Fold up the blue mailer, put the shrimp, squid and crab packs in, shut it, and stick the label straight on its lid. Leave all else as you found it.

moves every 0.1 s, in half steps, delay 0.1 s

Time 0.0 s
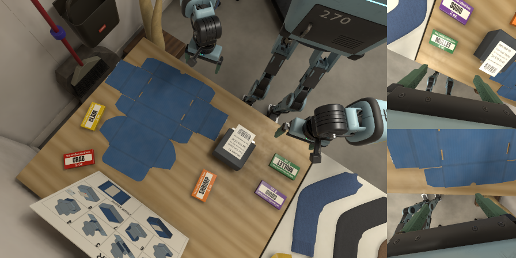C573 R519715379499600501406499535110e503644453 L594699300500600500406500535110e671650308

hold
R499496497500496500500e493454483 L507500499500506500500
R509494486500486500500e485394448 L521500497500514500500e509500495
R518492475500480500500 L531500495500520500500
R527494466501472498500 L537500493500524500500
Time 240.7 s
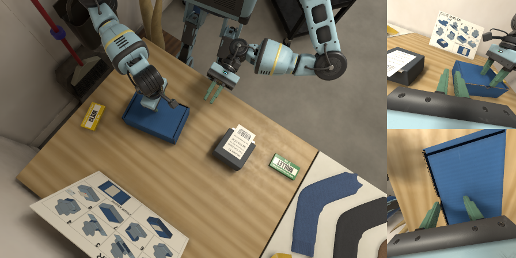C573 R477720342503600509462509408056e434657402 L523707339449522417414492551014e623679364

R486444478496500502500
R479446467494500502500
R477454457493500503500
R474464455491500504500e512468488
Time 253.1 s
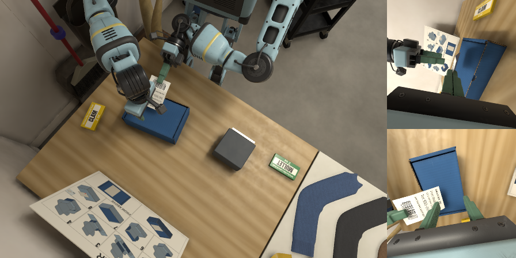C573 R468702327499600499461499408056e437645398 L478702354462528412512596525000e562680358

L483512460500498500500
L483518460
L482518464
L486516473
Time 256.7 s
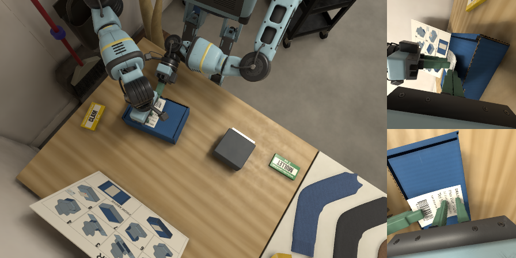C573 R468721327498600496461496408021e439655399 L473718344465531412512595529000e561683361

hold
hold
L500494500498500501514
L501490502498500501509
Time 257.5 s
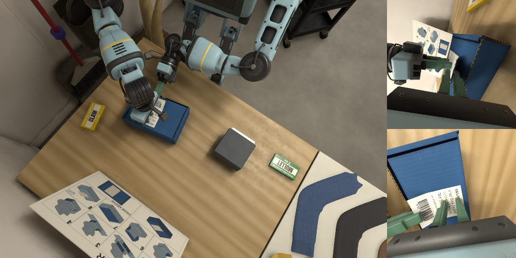C573 R468721327498600496462496408021e439656399 L473717344465530411512595528008e561683361

hold
hold
L506500508
L511498521
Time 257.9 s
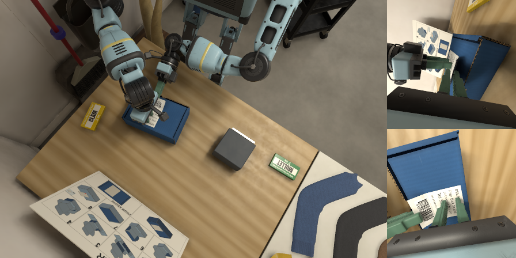C573 R468722327498600496462496408021e439656399 L473717344465530411512595528008e561683361

L511498526
L511498526
L509498527e496502502
Re499496498 L508498525
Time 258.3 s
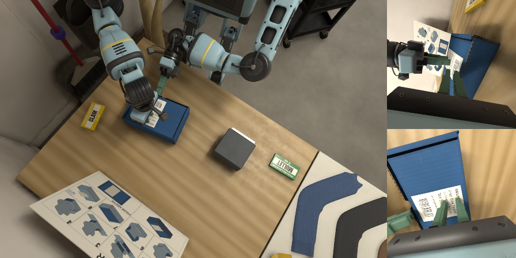C573 R468722327498600496462496408021e439656399 L476716350465531411512595528008e562685362

L504498514
L502500504
hold
hold
hold
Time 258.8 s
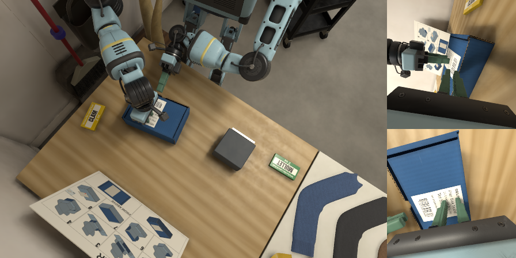C573 R468722327498600496462496408021e439655399 L477716353465530411512595528008e561685362

hold
L499500498
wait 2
L518488501502502499525
L538478503504506498500
L558474497504510498500
L570472490506512498500
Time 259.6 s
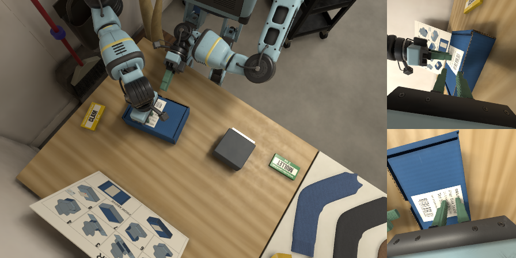C573 R468722327498600496462496408021e439655399 L482713354463532413514595529031e565684360

L575474483506512498500e590464461
L577478476504512498500
L577482471506514498500
L576482469505514496500
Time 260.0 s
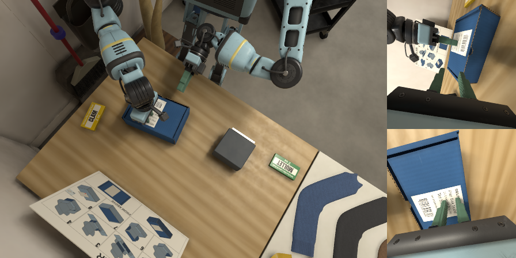C573 R468722327498600496462496408021e439655399 L499708350455536418518593531033e585677352

L575482466505512496500e609444490
L572484465506512498500
L568486466504512498500
L562490471504510498500e592450517
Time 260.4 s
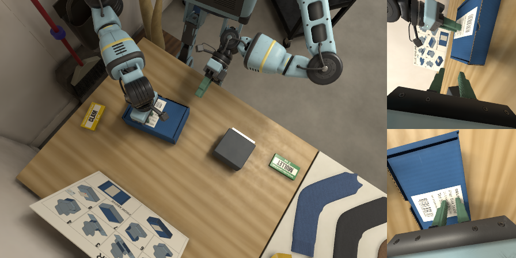C573 R468722327498600496462496408021e439655399 L517703342447540425524591532033e614663351

L551492476504508498500
L536494482502506499500
L519498489502504499500
hold
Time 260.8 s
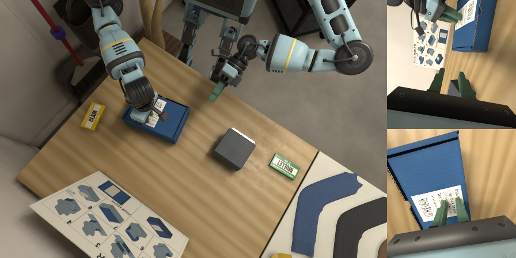C573 R468722327498600496462496408021e439655399 L525702338444542429526591533033e627656355

L499500498
hold
R499504498
R499494498
R502484504
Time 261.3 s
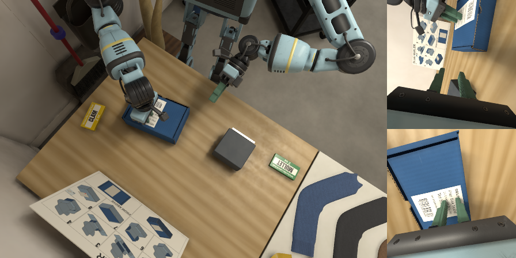C573 R468721327498600496462496408020e439654399 L525702338444542429526591533033e627656355

R518484523498500501500
R539494544496500502500
R547504554496500502500
R545506548496500502500
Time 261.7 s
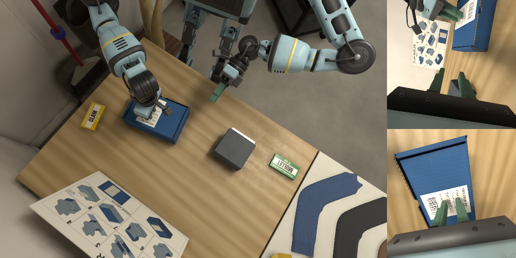C573 R473719334497600494462493408020e434655402 L525702338444542429526591533033e627656355

R528512529
R509516511
R501516502
R500514500
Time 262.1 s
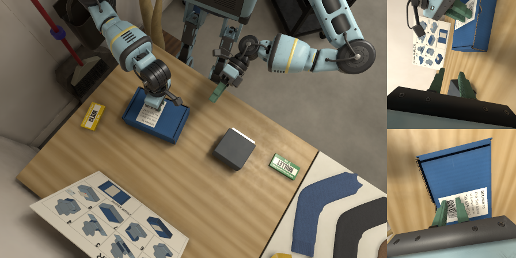C573 R478721339496600493462492408020e433656403 L525702338444542429526591533033e627656355

hold
hold
R500510500507500497500
R500510500513500494500
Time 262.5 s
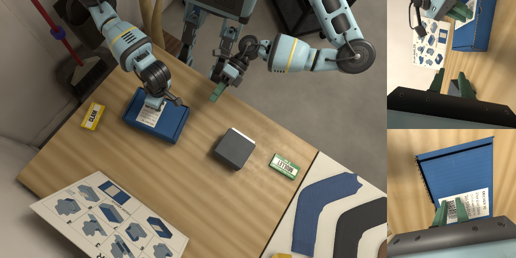C573 R478722339496600493462492408020e433657403 L525702338444542429526591533033e627656355

R500508500509500496500
hold
hold
R500496500
R496486502
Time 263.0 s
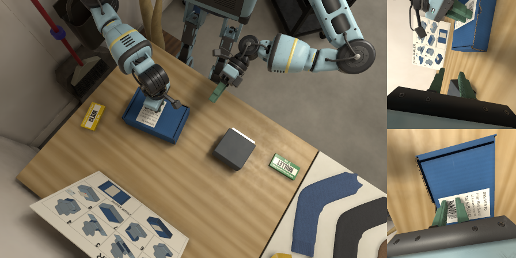C573 R478722339498600499461498408021e435657402 L525702338444542429526591533033e627656355

R481484506498500501500e475486507
R464492513494500502500
R456500519493500503500
R457500516490500502500
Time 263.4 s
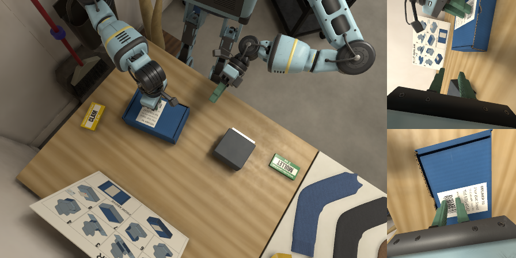C573 R474720340498600497461497408020e430655403 L525702338444543429526591533033e627657355

R476508510
R493516505
R503518501
R502514499
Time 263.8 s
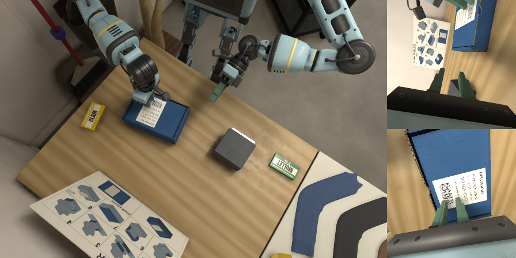C573 R468722343497600493461492408020e424656408 L525702338444542429526591533033e627656355

R500510500
R500510500502500499500
R500510500508500499500
R500510500514500496500
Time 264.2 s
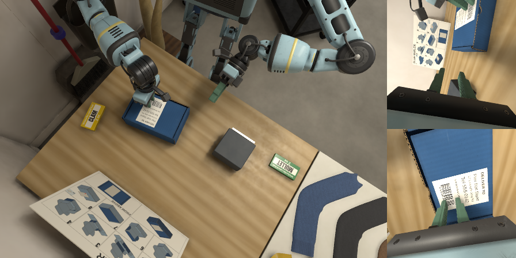C573 R468722343497600493461493408020e424656407 L525702338444542429526591533033e627656355

R500508500509500496500
hold
hold
R500496500
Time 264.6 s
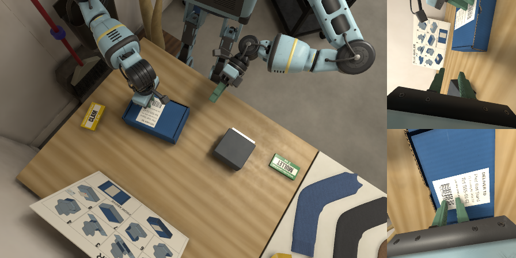C573 R468722343499600499461499408020e426657406 L525702338444542429526591533033e627656355

R498486496
R489484474496500502500
R479490452493500503500
R476496439493500503500e529486481
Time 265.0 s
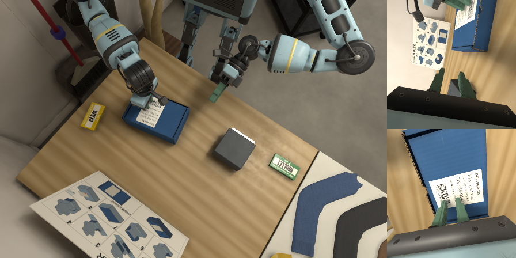C573 R467720339498600497461497408020e426655406 L525702338444542429526591533033e627656354

R477498440493500503500
R486506462494500502500
R494516487
R497516499
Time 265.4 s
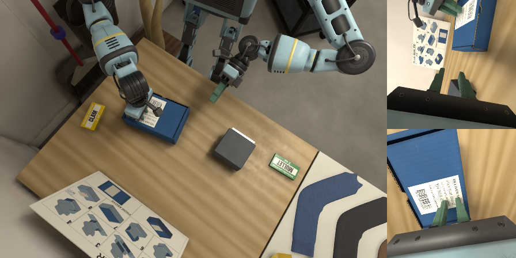C573 R463720329496600494462493408020e432654402 L525702338444542429526591533033e627656355

R498512501
hold
hold
R500508500507500497500
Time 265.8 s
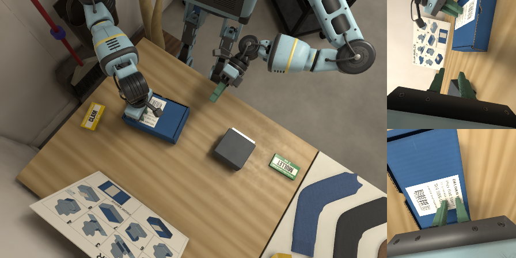C573 R463721329496600493461492408020e433655402 L525702338444542429526591533033e627656355

R500508500513500494500
R501508502509500496500
hold
hold
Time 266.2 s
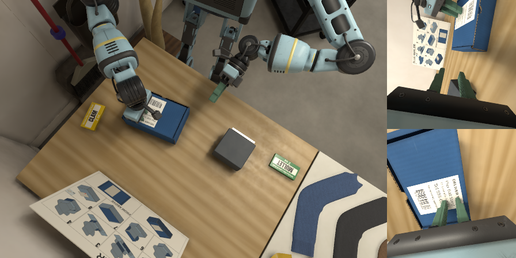C573 R463721329499600499461498408020e435655401 L525702338444542429526591533033e627656355

R500496500
R504486498
R521484493498500501500
R538490486494500502500
R547498482491500504500
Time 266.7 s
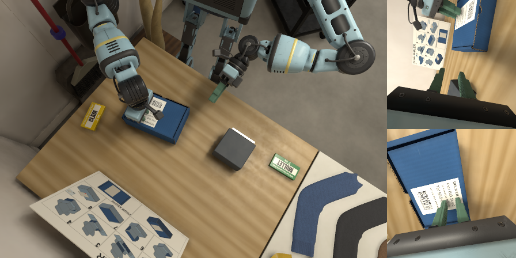C573 R466719328499600498461498408020e436654400 L525702338444542429526591533033e627656355

R540502483491500504500
R527510491
R507516497
R500516500
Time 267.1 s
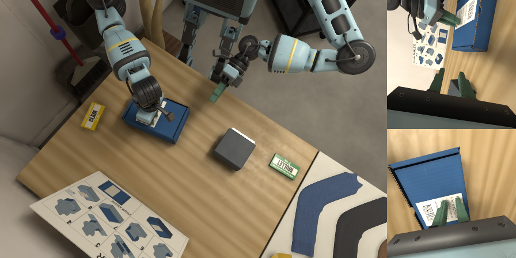C573 R473720325496600493461492408020e441654398 L525702338444542429526591533033e627656355

R498512501
R500508500
hold
R499508498507500497500
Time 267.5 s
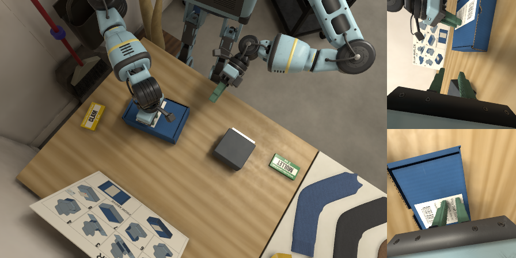C573 R473721325496600493462492408021e442655398 L525702338444542429526591533033e627656355

R500508500513500494500
R500508500509500496500
hold
hold
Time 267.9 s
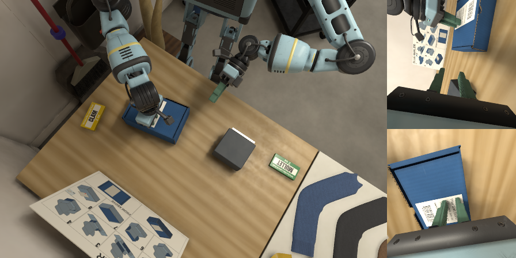C573 R473721325499600499461499408020e446655397 L525702338444542429526591533033e627656355

R500494500
R497478503
R489446509498500501500e464468507
R478424520496500502500
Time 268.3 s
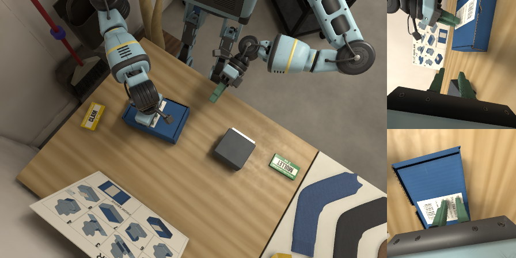C573 R472718326499600499461499408020e444654397 L525702338444542429526591533033e627656355

R465422535494500502500
R461438541496500502500
R472464527498500501500
R490488511
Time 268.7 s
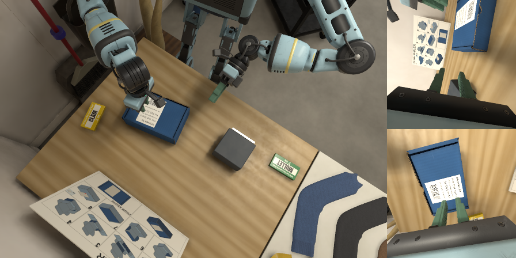C573 R465703333497600495461494408020e428646403 L525702338444542429526591533033e627656355

hold
hold
R477480523498500501540 L505494496500500500540
R453460547494500502540e433476542 L509488492500500500540
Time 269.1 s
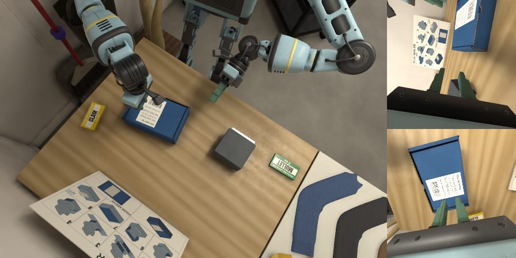C573 R464702334497600495462495408021e428646403 L525702338444542429526591533035e627656355

R438452557494500502540 L509484492500500500540
R438458559496500502540 L509486492499500498540
R438464557496500502540 L511488491500500500538
R435470556494500502540 L513488490
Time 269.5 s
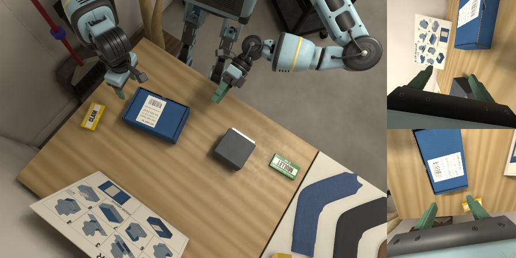C573 R450692347495599490462489408085e410641417 L528698336444542429527591533100e630653356

R434476550496500502500 L512486493500500500500
R438480542496500502500 L509486492
R448488531e468488547 L511488491
R459496520498500501500 L511488491
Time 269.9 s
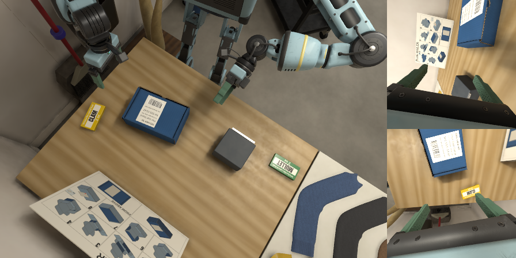C573 R438688356494599487462485409110e401640427 L530696334444542429527591533109e633651357

R476498510 L508492492
L503498497
hold
hold
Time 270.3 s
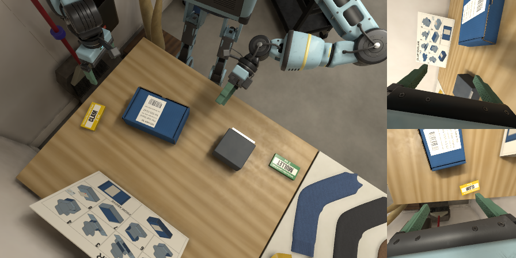C573 R434687358494599486462485409110e398639432 L531695333444542429527591533109e635650359

hold
hold
hold
hold
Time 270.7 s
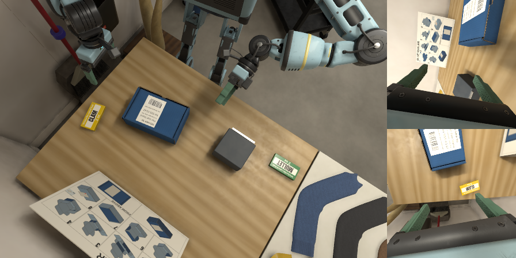C573 R434687358494599486462485409110e398639432 L531694333444542429527591533109e635650359

hold
hold
hold
hold
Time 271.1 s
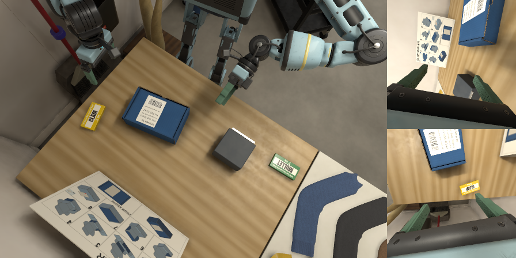C573 R434687358494599486462485409110e398639432 L531695333444542429527591533109e635650359

done
